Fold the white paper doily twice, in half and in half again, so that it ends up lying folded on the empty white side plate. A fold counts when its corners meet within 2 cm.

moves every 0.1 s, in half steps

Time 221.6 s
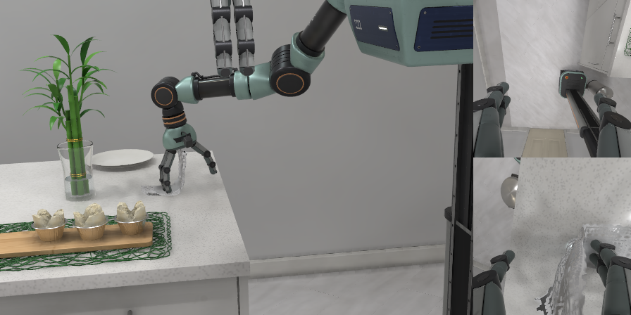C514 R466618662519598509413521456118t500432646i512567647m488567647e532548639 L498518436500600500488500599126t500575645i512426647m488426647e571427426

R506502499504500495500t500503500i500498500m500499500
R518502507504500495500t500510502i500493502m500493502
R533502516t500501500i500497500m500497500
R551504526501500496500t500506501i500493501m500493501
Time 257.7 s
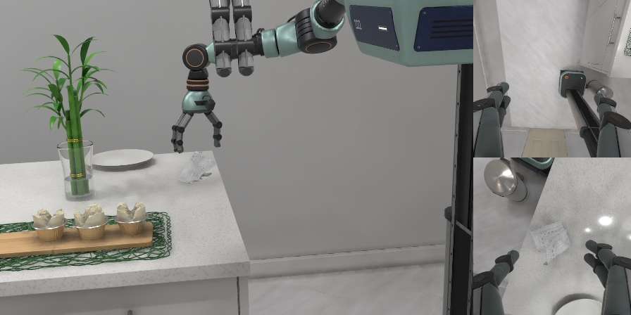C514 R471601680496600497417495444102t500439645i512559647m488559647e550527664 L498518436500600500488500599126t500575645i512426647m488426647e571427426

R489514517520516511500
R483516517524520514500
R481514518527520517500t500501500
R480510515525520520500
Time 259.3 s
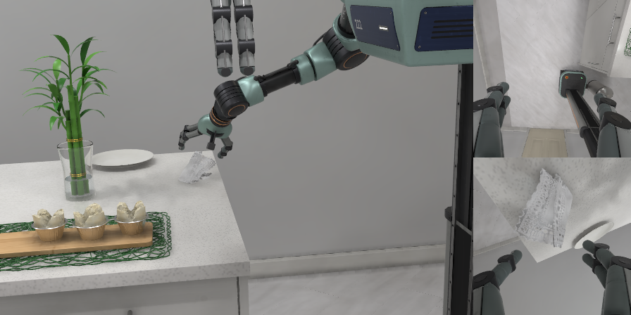C514 R473605688463568564408464485094t500444646i512555647m488556647e569537659 L498517436500600500488500599126t500575645i512426647m488426647e571427426

R538494492510516529500i500498500m500497500
R533494491508514532500t500502500i500498500m500498500
R528494491505512532500t500504500i500496500m500496500
R523496490504510534500t500499500i500499500m500499500
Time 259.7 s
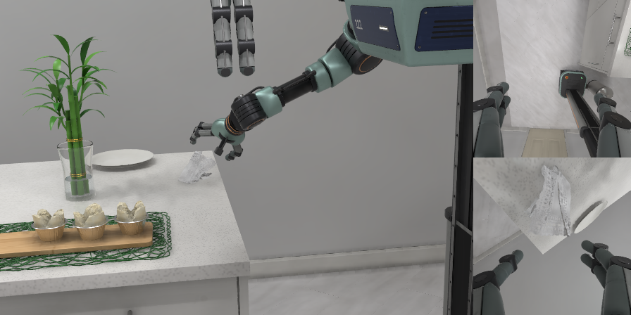C514 R480604686457554573417445492090t500446646i512553647m488553647e577539657 L498517436500600500488500599126t500575645i512426647m488426647e571427426

R518498487502508535500t500503500i500497500m500496500
R515500484502506535500t500502500m500498500
R512502482500504536500t500502500m500498500
R513506474497502536500t500505500i500495500m500495500
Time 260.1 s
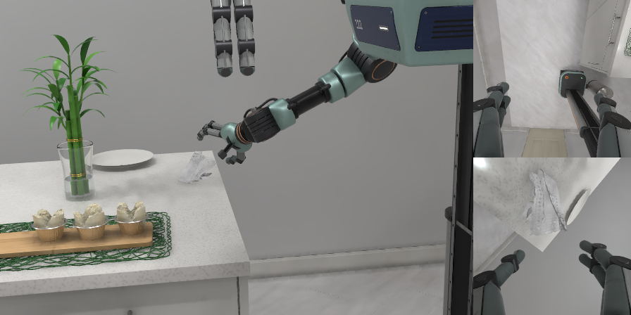C514 R484604682448539576436423495084t500449646i512550647m488550647e583544651 L498517436500600500488500599126t500575645i512426647m488426647e571427426

R515508469497500536500t500503500i500497500m500497500
R507512462495498535500t500501500i500499500m500499500
R495516455494494533500t500504500i500497500m500497500
R484522443491490534500t500503500
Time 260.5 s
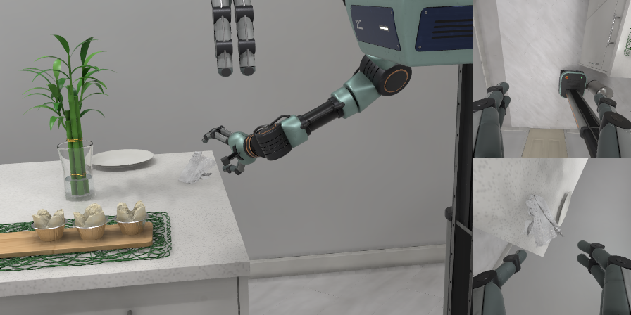C514 R484606674438526574458409498078t500452646i512547647m488547647e589552640 L498517436500600500488500599126t500575645i512426647m488426647e571427426

R480524442490490528500t500500499i500499500m500499500
R487516462492492517500t500503500i500496500m500496500
Rt500499500i500499500m500499500
Rt500504500i500496500m500496500
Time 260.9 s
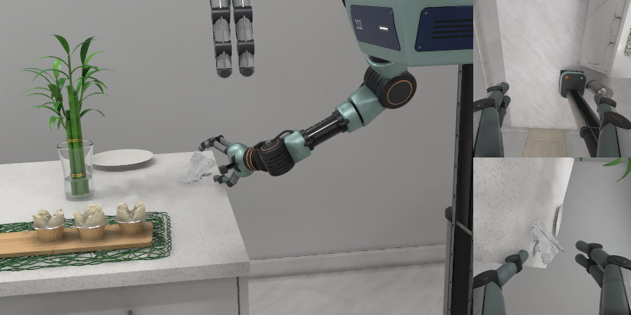C514 R481610666431521569471404500072t500454645i512544647m488544647e589557632 L498518435500600500488500599126t500575645i512426647m488426647e571427426

Rt500501500i500501500m500501500
Rt500501500i500501500
Rt500499500
R493486497496502502500
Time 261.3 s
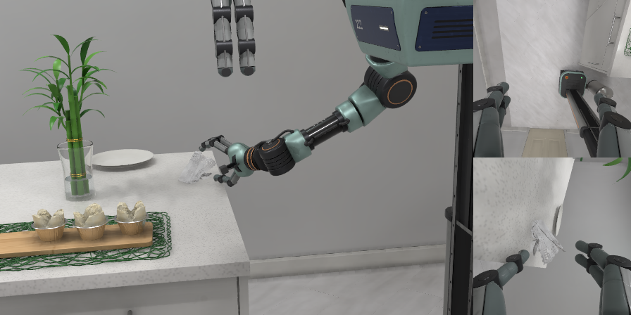C514 R481610666431521569471404500071t500455645i512544647m488544647e589556632 L498517436500600500488500599126t500575645i512426647m488426647e571427426

R482468493488504506500
R471460495482504506500
R459460503481504505500
R451468519482504506500
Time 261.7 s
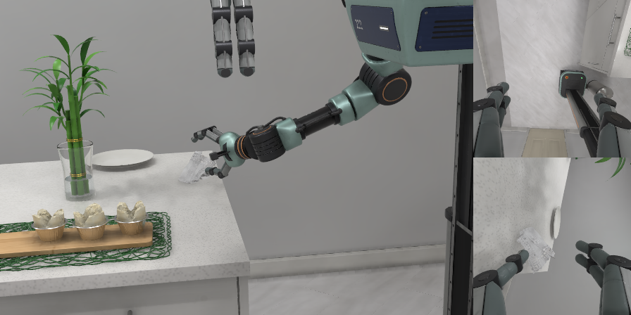C514 R475603666432526568475404512072t500455645i512544647m488544647e586555637 L498518436500600500488500599126t500575645i512426647m488426647e571427426

R448482535482506509500
R456494542487504507500
R468502536
R486508530
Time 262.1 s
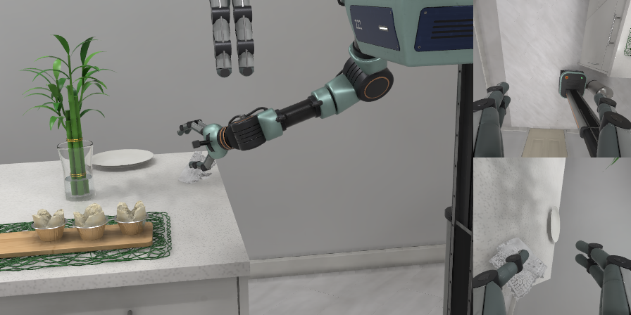C514 R465601674433530568479404521072t500455645i512544647m488544647e577553642 L498518436500600500488500599126t500575645i512426647m488426647e571427426

R504514524
R515516517
R517520514
R514522511
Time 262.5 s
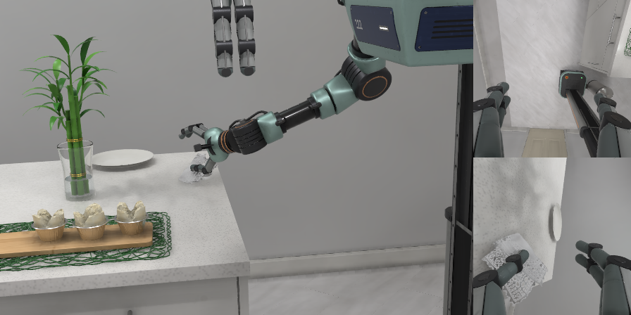C514 R466605678432529568479404521072t500455645i512544647m488544647e577553643 L498517436500600500488500599126t500575645i512426647m488426647e571427426

R511524509
R506520505
R505518504
R506514502
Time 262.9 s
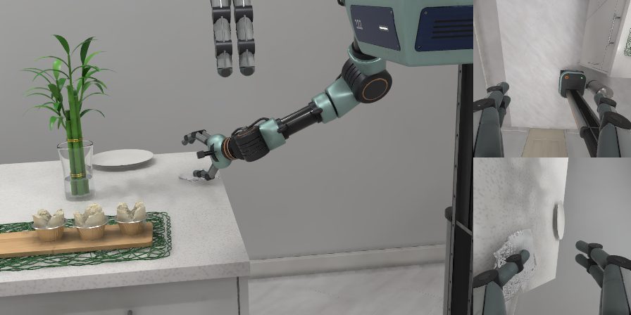C514 R468610679432529568479404521070t500457645i512544647m488544647e577554641 L498518436500600500488500599126t500575645i512426647m488426647e571427426

R504512501t500497500
Rt500495500
hold
Rt500493501
Rt500492501
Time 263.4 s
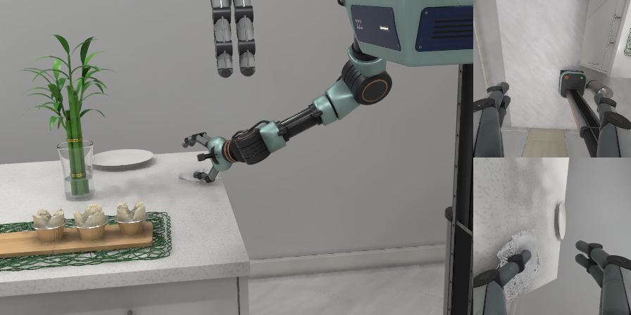C514 R468611679432529568479404521068t500458645i512544647m488544647e577555640 L498518435500600500488500599126t500575645i512426647m488426647e571427426

R503502503t500491500
hold
Rt500491500
Rt500491500
R504500501t500490500
R503494500
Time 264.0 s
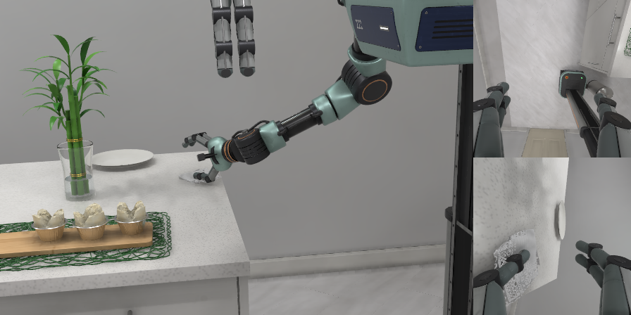C514 R468611679432529568480404521071t500456646i512544647m488544647e577555640 L498518435500600500488500599126t500575645i512426647m488426647e571427426

R502486501
R500480500t500492499
R497476495
R495470491t500498499
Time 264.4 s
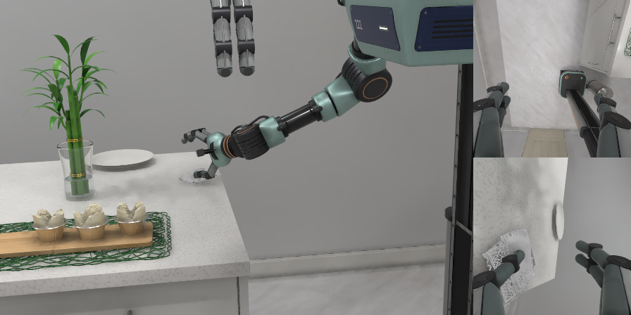C514 R467607679432530568479404521079t500448645i512544647m488544647e577553642 L498517436500600500488500599126t500575645i512426647m488426647e571427426

R493464487t500504500
R494464482t500507501
R506470474
R530478460503500497500t500504500
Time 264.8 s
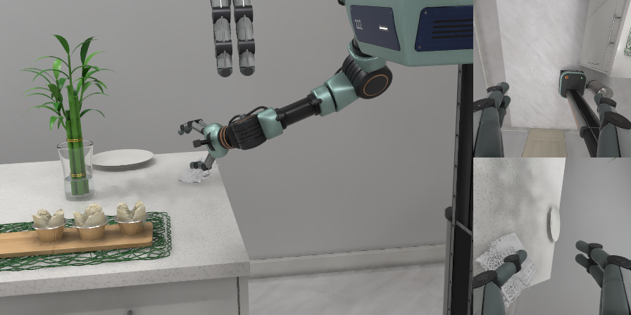C514 R466601675432530568479404521074t500453646i512544647m488544647e578552644 L498518436500600500488500599126t500575645i512426647m488426647e571427426

R552492455507498495500
R565512460509496492500
R566530476509496492500
R551544497507498495500
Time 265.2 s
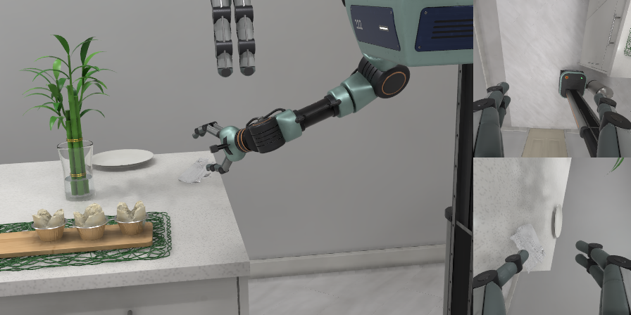C514 R478603666433530568474405516072t500454645i512544647m488544647e588552640 L498517436500600500488500599126t500575645i512426647m488426647e571427426

R530544511504498498500
R512526510
hold
hold
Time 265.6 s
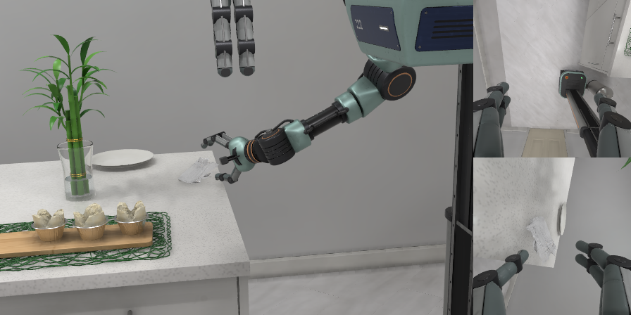C514 R482609668432529568473405514072t500454645i512544647m488544647e590553638 L498518436500600500488500599126t500575645i512426647m488426647e571427426

hold
R525498510504500501500
R549500522509500502500
R563504530510500503500
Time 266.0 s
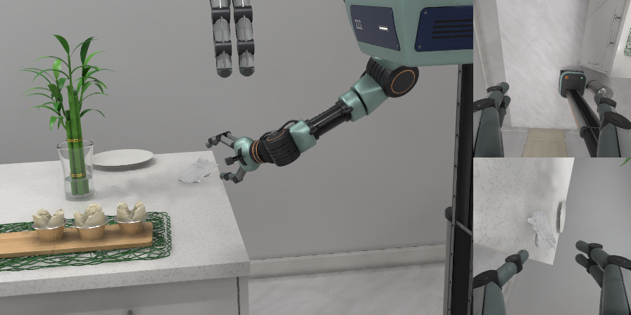C514 R487609670432527568473404511072t500454645i512544647m488544647e593550639 L498518436500600500488500599126t500575645i512426647m488426647e571427426

R562508535509498505500
R554518538508498506500
R545526536506500505500
R525518520
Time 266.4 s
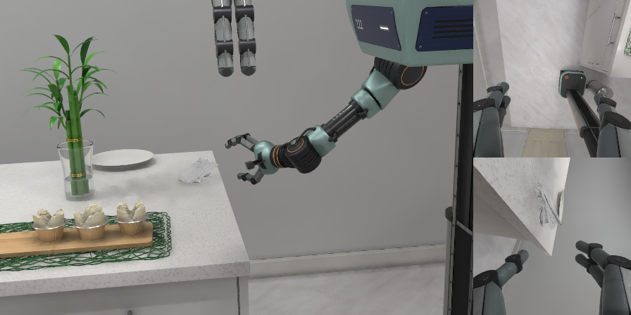C514 R498612677431520569476403505072t500454645i512544647m488544647e597547641 L498517436500600500488500599126t500575645i512426647m488426647e571427426

R512506507502502501500
hold
hold
R496506530499512492500t500503500i500497500m500497500
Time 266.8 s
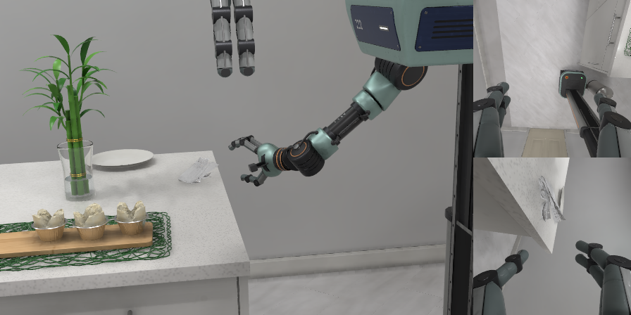C514 R499613678431520570477403504072t500454645i512544647m488544647e597547641 L498518436500600500488500599126t500575645i512426647m488426647e571427426

R491512562500526484500t500504500
R488512572499530479500t500503500m500497500
R487510570498528477500t500502500
R484504564495528478500t500505500i500496500m500496500
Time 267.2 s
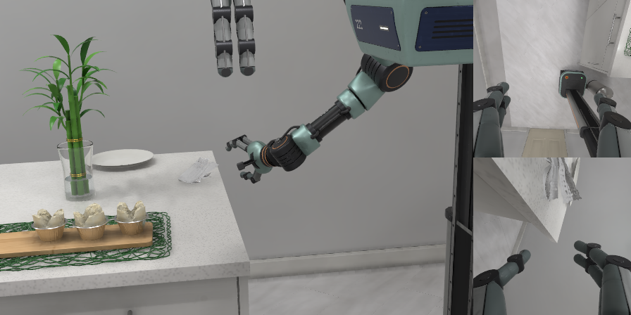C514 R498616693449528581465407511066t500458645i512542647m488542647e588548645 L498518436500600500488500599126t500575645i512426647m488426647e571427426

R478496562493528477500i500495500m500495500
R470484563489526476500t500505500i500495500m500495500
R461474561486524476500t500505500i500495500m500495500
R453464555482522478500t500505500i500495500m500495500
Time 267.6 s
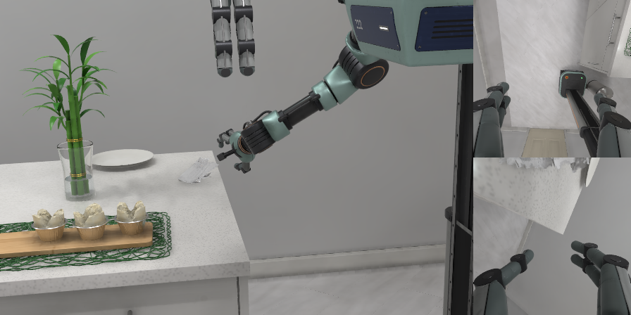C514 R492614706471542586453415525056t500463645i512537647m488537647e575546651 L498518436500600500488500599126t500575645i512426647m488426647e571427426

R450458549479520478500t500505500i500491500m500491500
R453456536475516480500t500505500i500495500m500495500
R457456524471512482500t500505500i500495500m500495500
R466462511470508483500t500505500i500494500m500495500
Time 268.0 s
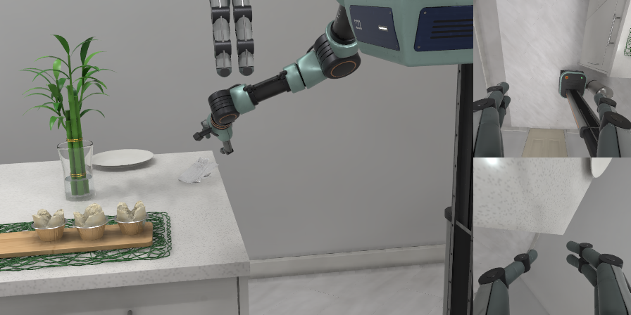C514 R482606715489559580445430545043t500469645i512530647m488530647e561540657 L498518436500600500488500599126t500575645i512426647m488426647e571427426

R470468502469506485500t500505500m500495500
R478478490464502487500t500505500i500494500m500495500
R482486481463500488500t500505500i500494500m500495500
R485492475465498490500t500505500i500494500m500495500
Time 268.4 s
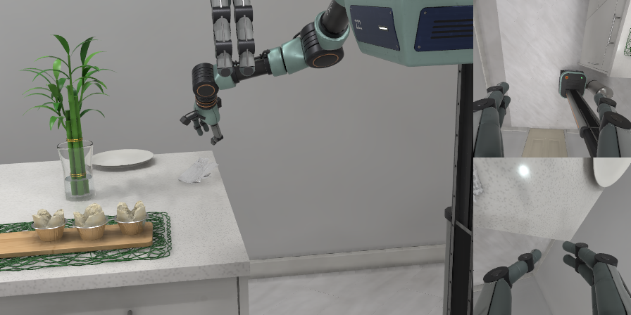C514 R476601713498578562440449562031t500475645i512523647m488524647e552534660 L498517436500600500488500599126t500575645i512426647m488426647e571427426

R490498468466496491500t500505500i500494500m500495500
R492502462465496492500t500505500m500495500
R493504458464494494500t500502499i500497499m500497499
R494506454465492495500t500506498i500495498m500495498
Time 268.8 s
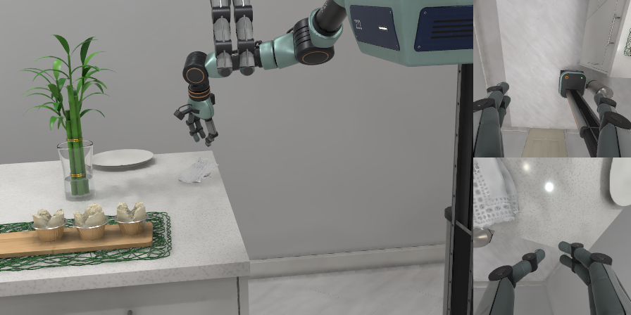C514 R474603705502592540436470571020t500481645i512518647m488519647e548533660 L498517436500600500488500599126t500575645i512426647m488426647e571427426

R495506449464492497500t500502500i500499500m500498500
R494506447464492497500t500502500i500498500m500498500
R492504447467490499500t500500501i500499501m500499501
R491502444466490501500t500503501i500496501m500496501
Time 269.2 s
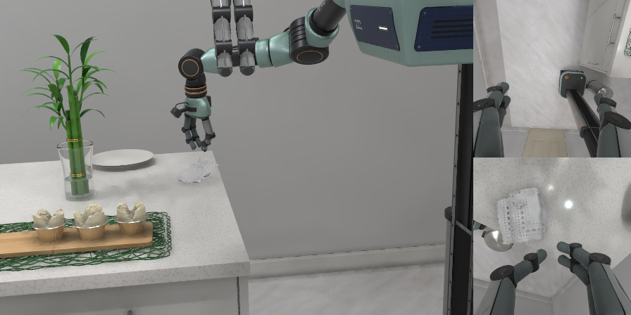C514 R471605694501599515430490571015t500483645i512515646m488516646e545532659 L498517436500600500488500599126t500575645i512426647m488426647e571427426

R492502447468490502500
R496518466481494505500t500501500i500498500m500499500
R501538486497498507500t500505498i500495498m500495498
R504544495507500508500t500501500i500500499m500499500
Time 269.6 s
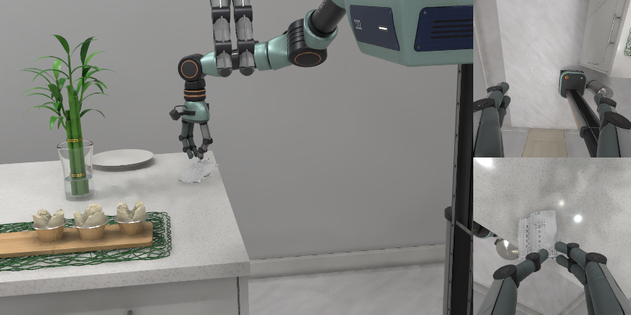C514 R470609686498600501427498569009t500486645i512512647m488513646e544534658 L498518436500600500488500599126t500575645i512426647m488426647e571427426

R504540498509500508500m500499500
R504534498508500509500i500502501
R504528498507500508500
R503524500507500508500
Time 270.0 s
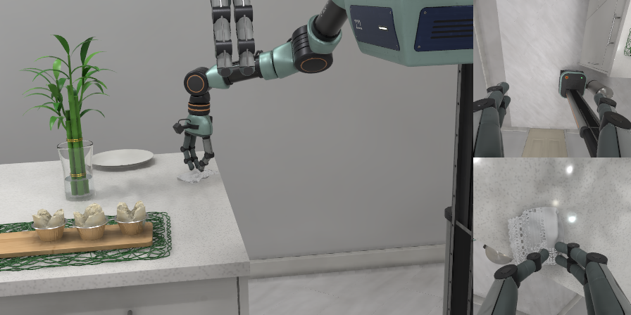C514 R470617686492599507428490568008t500487645i512512647m488512647e547538656 L498517436500600500488500599126t500575645i512426647m488426647e571427426

R503520500
R504516498503500503500
R501512498
R503510500
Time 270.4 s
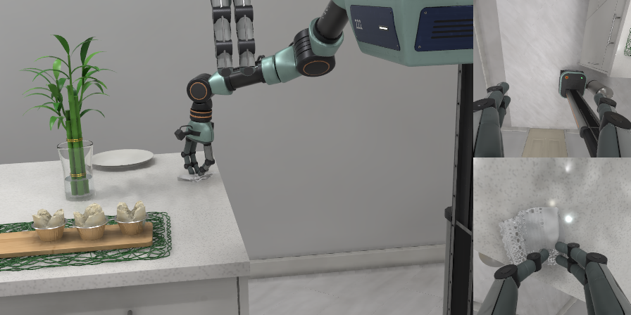C514 R470621686490599509428486568008t500487645i512513647m488513647e547539655 L498517436500600500488500599126t500575645i512426647m488426647e571427426

R503510500i500499500
hold
Ri500498499
R503506500
Rt500499501m500499500
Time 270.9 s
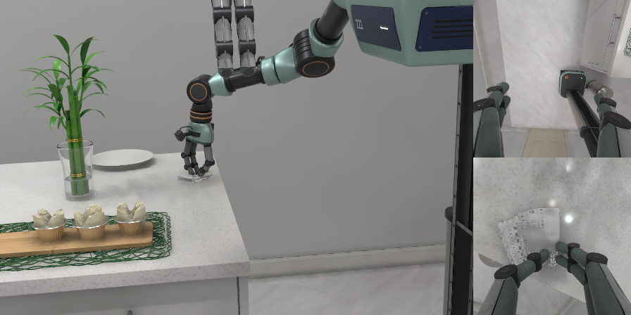C514 R470621686490599509428486568008t500488645i512513647m488512647e547540655 L498518435500600500488500599126t500575645i512426647m488426647e571427426

R502506501497500497500t500498501
R500504503489500488500
R499504504481500479500t500496501i500501499m500502500
R500502503479500475500t500495501m500503500
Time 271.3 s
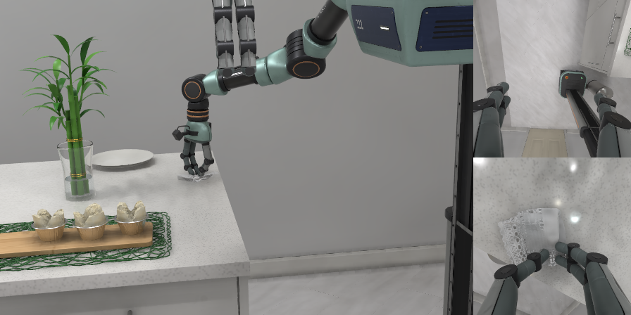C514 R470621686497600502427497569008t500487645i512512646m488512646e539540652 L499518436500600500488500599126t500575645i512426647m488426647e571427426

R501500498480500476500t500495501i500502500m500504500
R504498495485500483500t500492501i500506500m500507500
R509496492490500490500i500505501m500507501
R512498494498500499500t500490500i500510501m500512501
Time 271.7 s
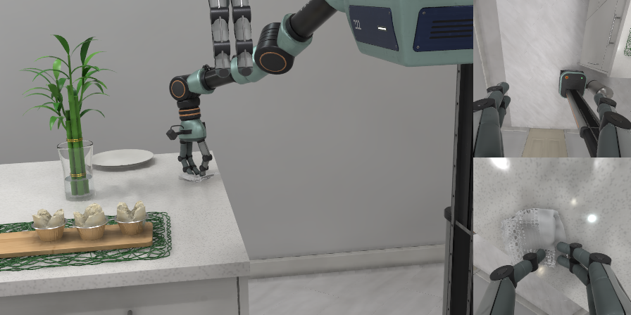C514 R470621686510599490428514568018t500480646i512516646m488516646e524535647 L498518436500600500488500599126t500575645i512426647m488426647e571427426

R512498494505500504500t500493500
R511500493510500510500t500491500i500510501m500512501
R511502493513500516500i500509501m500510501
R509504495515500517500t500495500
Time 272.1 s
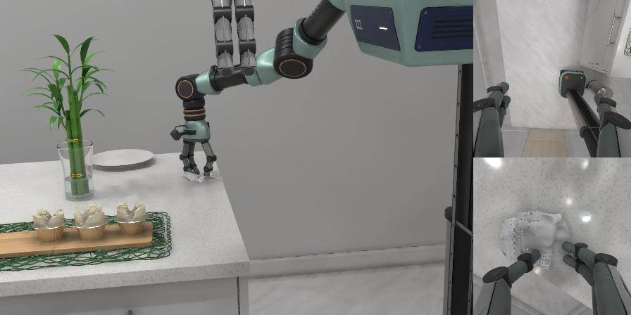C514 R471621684503600497427504568035t500473646i512524646m488526646e537539651 L498517436500600500488500599126t500575645i512426647m488426647e571428426

R507504495515500517500i500505500m500506500
R504504495513500516500t500501500i500501500m500499500
R503504497510500513500t500503500i500497500m500497500
R500506500t500502500i500497500
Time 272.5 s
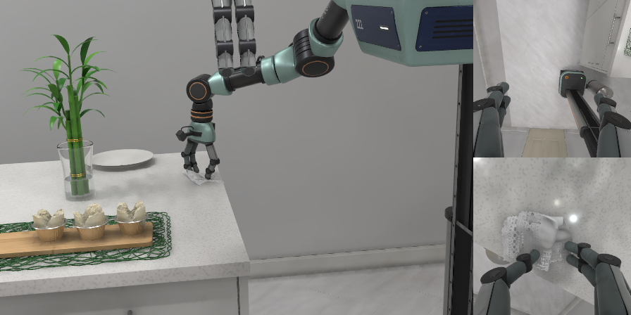C514 R472621684493600507427490568037t500473645i512527646m488529647e548540655 L499518435500600500488500599126t500575645i512426647m488426647e571427426

R496508505499500502500t500498501i500501500m500500499
R494508508497500497500t500494501i500505500m500503500
R494508508495500496500t500496501i500504500m500502500
R495508506495500496500t500492501i500507500m500505501
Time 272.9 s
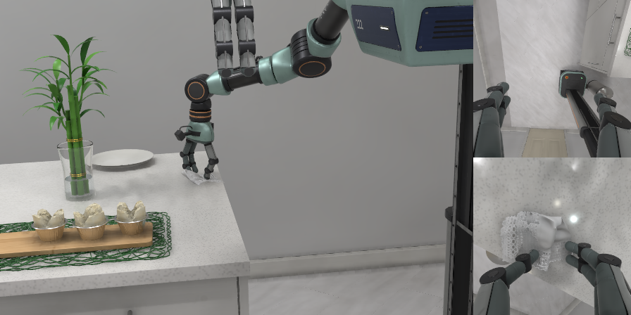C514 R471621685494600505427492568039t500471645i512528646m488529646e544540654 L498518435500600500488500599126t500575645i512426647m488426647e571427426

R496508505497502497500t500494501i500504500m500503500
R497508503498502496500t500492501i500505500m500504500
R499508502498500496500t500493501
Rt500493501m500503500
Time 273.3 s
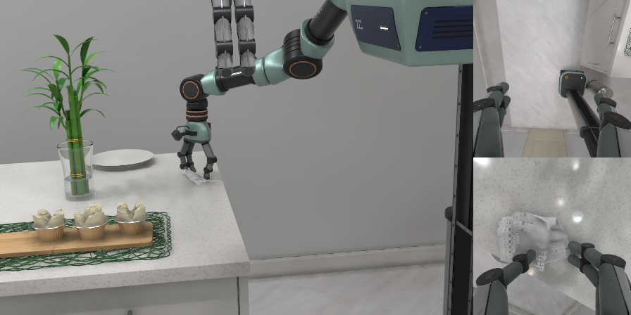C514 R470622686498600502427497569050t500466645i512533646m488533646e539540652 L498518436500600500488500599126t500575645i512426647m488426647e571427426

Rt500494501
R504506498500500500500m500501500
hold
hold
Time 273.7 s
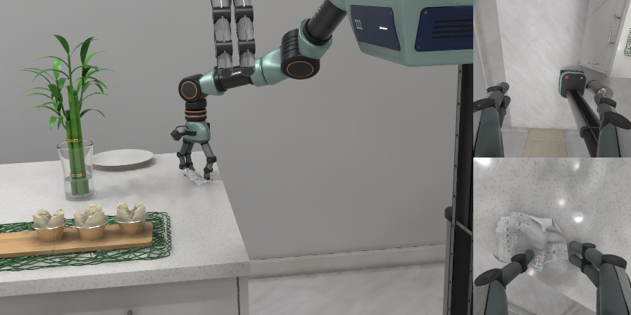C514 R470622686499600501427498568053t500464645i512534646m488534646e539540652 L498518436500600500488500599126t500575645i512426647m488426647e571427426

R505504497502500504500t500499501i500499500m500499500
R505502497503500505500t500502500i500498500m500498500
R507502498t500503500i500497500m500497500
R507504498500500500500i500498500m500498500
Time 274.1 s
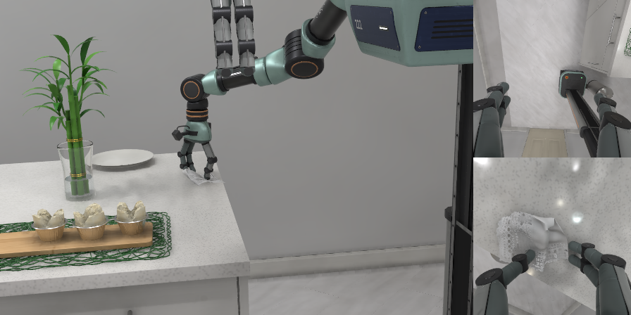C514 R470621685497600502427496568049t500466645i512533646m488533646e541540653 L498518436500600500488500599126t500575645i512426647m488426647e571427426

R504504498497500495500t500505499i500495499m500495499
R501506498495500493500t500506499i500495499m500494499
R500504500495500496500t500506499i500495499
R499502502497500497500t500505500i500496500m500495500
